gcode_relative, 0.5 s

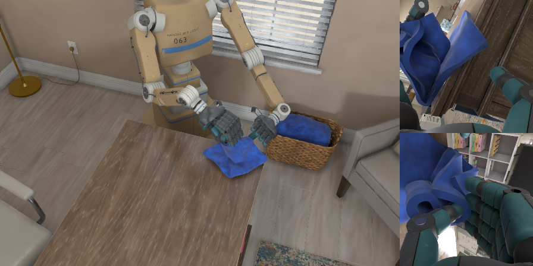R 811 -122 923, 78 42 -46, 32 36 88, 0, tips 0 -14 180, 43 8 184, 14 8 184, -14 8 184, -43 8 184. L 747 8 762, 30 -95 -10, -53 -8 -84, 150, tips 0 55 180, 43 -121 168, 14 -121 168, -14 -121 168, -43 -121 168. Camera 1728 -751 2145, -61 31 -73, 45 89 0

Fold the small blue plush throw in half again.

T1 G91 G1 X0.3 Y-38.8 Z-38.8 A1.9 B-1.7 C0.9 S0.0
T2 G91 G1 X0.1 Y-0.8 Z0.0 A0.0 B0.0 C0.0 S150.4
